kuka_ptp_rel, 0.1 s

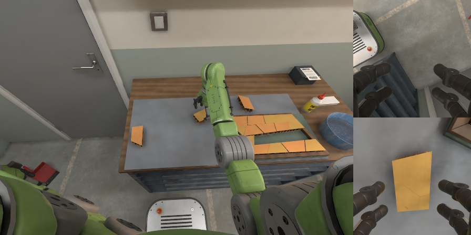R joints -4 5 63 39 128 137 -74, 566 -167 76, 0 0 -100, -90 -44 1, 70, tips 18 -43 146, 18 43 147, -18 43 147, -18 -43 147. L joints 66 -31 86 63 76 -165 -110, 228 526 118, 0 0 -100, 48 87 0, 56, tips 18 36 146, 18 -36 146, -18 -36 147, -18 37 147. Torso joints 762. Base. Head -3 56. Camera 104 -2 717, 56 -3 -83, -5 -100 0

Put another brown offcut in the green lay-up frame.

R: PTP_REL {A1 -0.08, A2 -0.14, A3 0.01, A4 0.10, A5 0.03, A6 -0.05, A7 0.12}
R: GRIP(70.4)
L: GRIP(56.0)
